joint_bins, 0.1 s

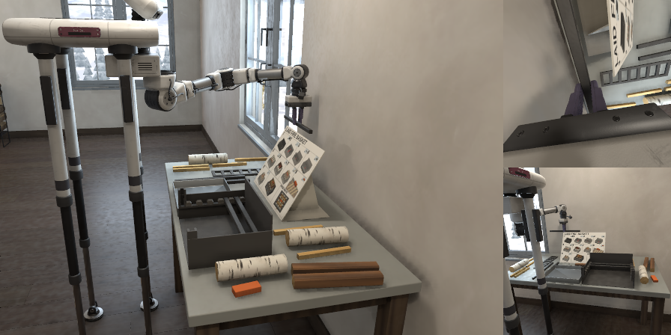R joints -36 99 85 77 83 97 48, 840 -34 1037, 0 0 -100, -100 0 0, 16. Torso joints 675. Base. Camera 182 -1728 1424, 24 92 -32, 97 -25 2

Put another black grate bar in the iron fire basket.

131 132 126 135 125 130 117 15 128 128 128 128
